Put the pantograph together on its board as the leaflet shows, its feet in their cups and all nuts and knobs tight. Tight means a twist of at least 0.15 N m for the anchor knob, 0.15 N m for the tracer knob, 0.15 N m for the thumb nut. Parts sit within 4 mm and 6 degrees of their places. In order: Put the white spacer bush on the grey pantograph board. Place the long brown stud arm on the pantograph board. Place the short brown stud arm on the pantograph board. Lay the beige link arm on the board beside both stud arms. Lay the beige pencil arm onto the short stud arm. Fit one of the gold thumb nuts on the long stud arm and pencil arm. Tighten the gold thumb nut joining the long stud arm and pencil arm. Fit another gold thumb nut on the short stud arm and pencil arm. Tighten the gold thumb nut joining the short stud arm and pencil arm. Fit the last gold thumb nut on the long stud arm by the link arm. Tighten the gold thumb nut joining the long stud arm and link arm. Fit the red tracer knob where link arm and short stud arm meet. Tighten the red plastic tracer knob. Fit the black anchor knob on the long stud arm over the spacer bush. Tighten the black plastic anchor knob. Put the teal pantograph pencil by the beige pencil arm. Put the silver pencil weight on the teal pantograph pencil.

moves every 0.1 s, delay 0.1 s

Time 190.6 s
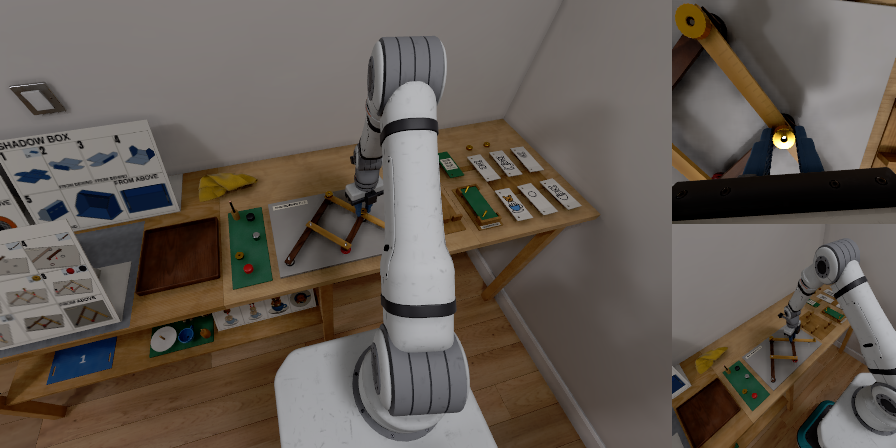C552 R520687406502600500593499535024e523552356 E486553

R500500500501541500500
R500500500500540500500
R500500499500540500500
R500500499501540500500
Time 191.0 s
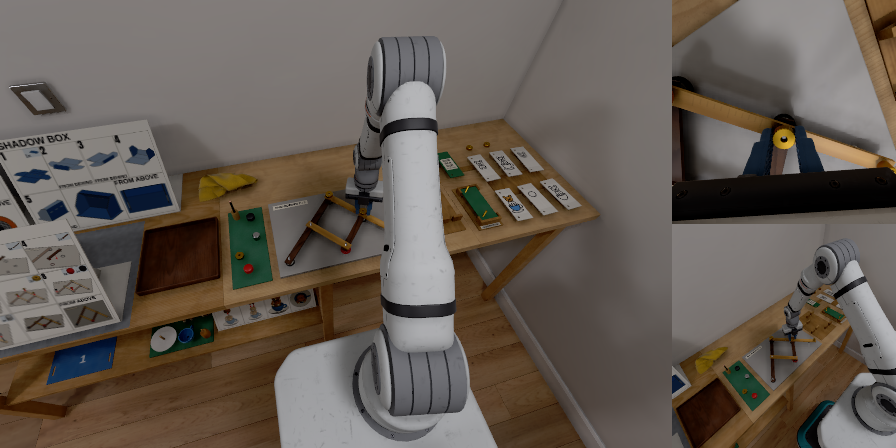C552 R520687406501600499597498476024e523552356 E486553

R500500500501540500500
R500500500500541500500
R500500500500541500500
R500500500501540500500
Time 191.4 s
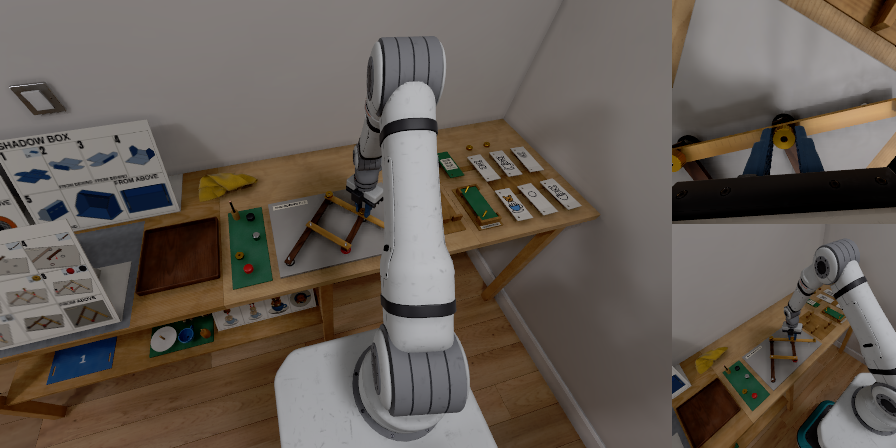C552 R520687407501600499567498426024e523552356 E486553

R500500500501540500500
R500500500501540500500
R500500500501540500500
R500500500501541500500
